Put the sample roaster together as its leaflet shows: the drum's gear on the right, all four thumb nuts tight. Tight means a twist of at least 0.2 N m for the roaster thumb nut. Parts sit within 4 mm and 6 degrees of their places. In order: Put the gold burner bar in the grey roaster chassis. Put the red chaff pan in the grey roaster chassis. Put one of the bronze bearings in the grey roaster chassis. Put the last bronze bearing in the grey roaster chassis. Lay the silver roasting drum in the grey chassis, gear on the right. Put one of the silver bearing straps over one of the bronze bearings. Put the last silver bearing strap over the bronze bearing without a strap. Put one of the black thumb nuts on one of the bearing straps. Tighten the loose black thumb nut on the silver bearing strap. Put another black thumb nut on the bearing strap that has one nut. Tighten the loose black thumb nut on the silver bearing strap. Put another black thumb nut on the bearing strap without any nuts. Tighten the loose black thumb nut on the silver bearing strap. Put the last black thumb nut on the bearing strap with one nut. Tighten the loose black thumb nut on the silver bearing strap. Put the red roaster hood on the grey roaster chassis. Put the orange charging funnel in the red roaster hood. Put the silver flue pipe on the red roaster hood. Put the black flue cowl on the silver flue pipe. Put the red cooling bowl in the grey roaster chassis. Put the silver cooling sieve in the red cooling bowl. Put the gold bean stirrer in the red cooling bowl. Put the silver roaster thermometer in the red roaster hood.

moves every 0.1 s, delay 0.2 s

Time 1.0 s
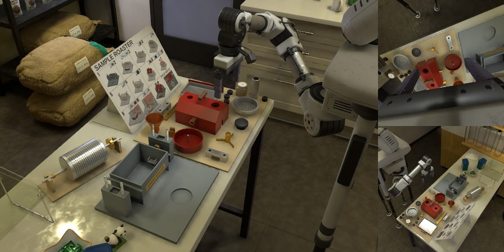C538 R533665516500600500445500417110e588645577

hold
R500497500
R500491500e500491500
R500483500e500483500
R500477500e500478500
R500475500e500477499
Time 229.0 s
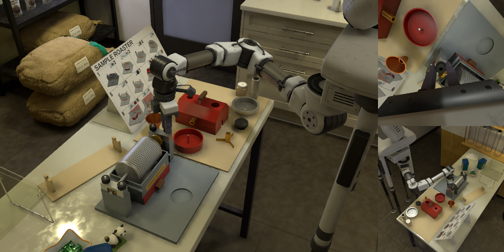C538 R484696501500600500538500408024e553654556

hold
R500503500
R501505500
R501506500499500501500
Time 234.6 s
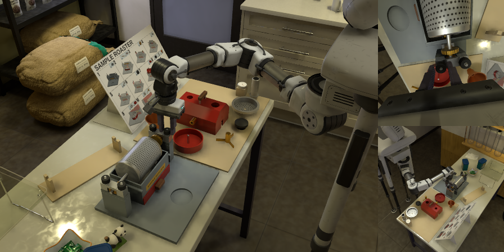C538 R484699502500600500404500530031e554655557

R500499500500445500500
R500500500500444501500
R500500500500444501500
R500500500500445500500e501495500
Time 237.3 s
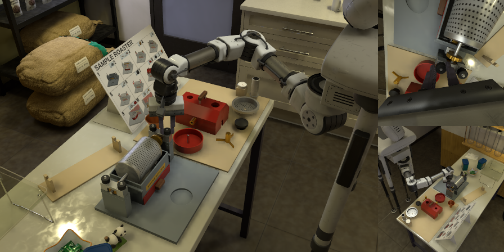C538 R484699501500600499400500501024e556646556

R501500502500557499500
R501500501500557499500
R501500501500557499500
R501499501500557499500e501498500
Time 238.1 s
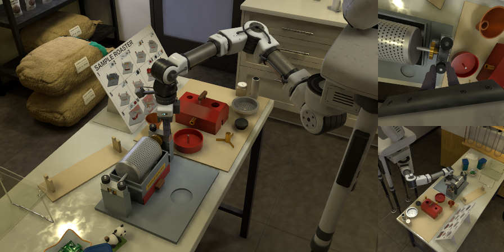C538 R484699502499600500514500599024e558638554

R501499500500557500500e501498500
R501499500500556499500e500502501
R501499500499556499500
R501499500499556500500
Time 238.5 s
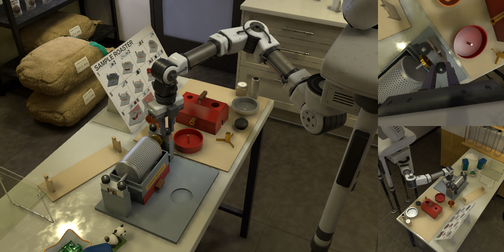C538 R484699502499600500584501554024e558637554

R501499500500556500500e503486496
R501499500500552499514
R500499500500532499507
R500499500500511500500
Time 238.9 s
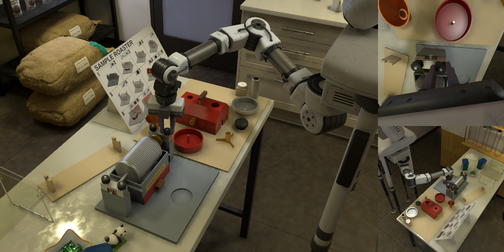C538 R484699502499600500596501473024e559634553

hold
hold
hold
R500500500500496499500
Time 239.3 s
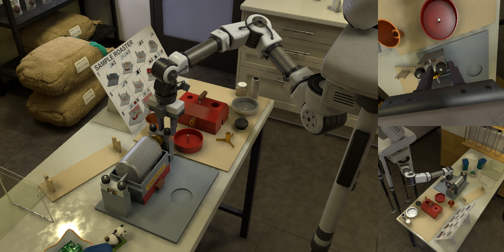C538 R484699502499600500585500447035e559632553

R500500500500477500500
R500500500500456500500
R500500500500446500500
R500501499500444500500
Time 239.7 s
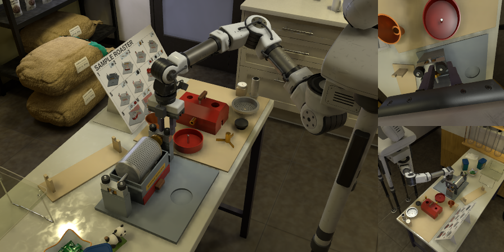C538 R484699502500600499592500460031e559633553

R500501499500444501500
R500500500500445501500
R500500501500445500500
R500500501501444500500e497515503
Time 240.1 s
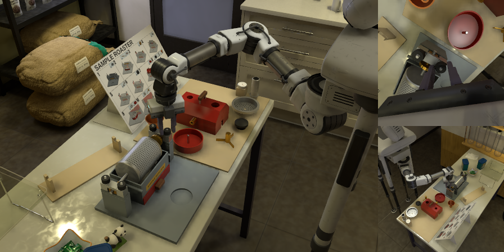C538 R484699501500600499591501541031e557639555

R500500500500444501500
R500501499500445501500
R500501500500445500500
R500500500500444500500
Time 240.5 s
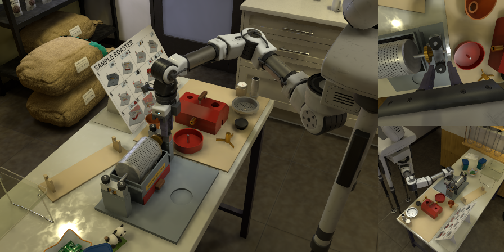C538 R484699502500600499530501595031e556646556

R500500501500444501500
R500500500500445501500
R500500500501445500500
R500500500501444500500
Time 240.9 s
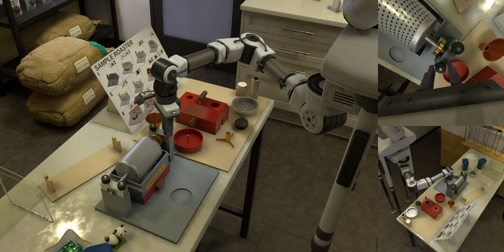C538 R484699502500600499449501586031e556650557

R500500500500444500500
R500500500500445500500e497512500
R500500500500445500500
R500501500500444500500e500500500
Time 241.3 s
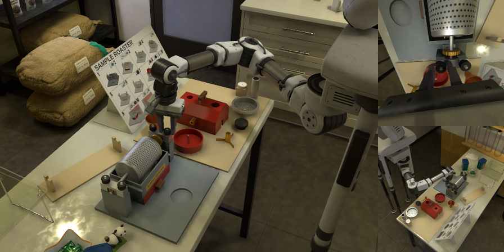C538 R484699502500600500402500519031e555654557

R500500500500444501500e502492500
R501500500500444501500
R500500500500444500500
R500501500500445500500
